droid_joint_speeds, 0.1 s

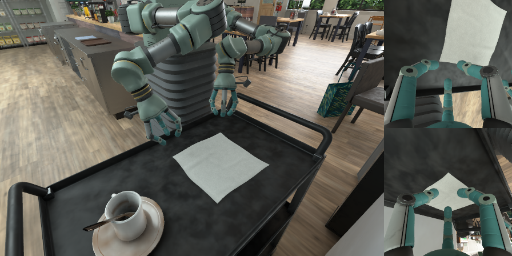R joints 95 -18 115 124 77 107 -68, 423 -319 906, 29 27 -92, -27 94 19, 43, tips 0 -30 146, 26 15 146, -25 15 146. L joints 75 15 -91 116 -153 94 28, 431 -70 905, 27 -30 -91, 62 -67 40, 43, tips 0 29 147, 26 -15 147, -25 -15 147. Torso joints 392. Camera 862 -554 1279, -65 49 -57, 62 79 -2

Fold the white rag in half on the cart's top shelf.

[0.01, 0.00, 0.00, 0.01, -0.01, 0.00, -0.01, 0.69, 0.000, 0.000, 0.000, 0.000, 0.000, 0.000, 0.000, 0.000, 0.000, 0.00, 0.00, 0.00, -0.01, 0.00, 0.00, 0.00, 0.70, 0.000, 0.000, 0.000, 0.000, 0.000, 0.000, 0.000, 0.000, 0.000, 0.000]
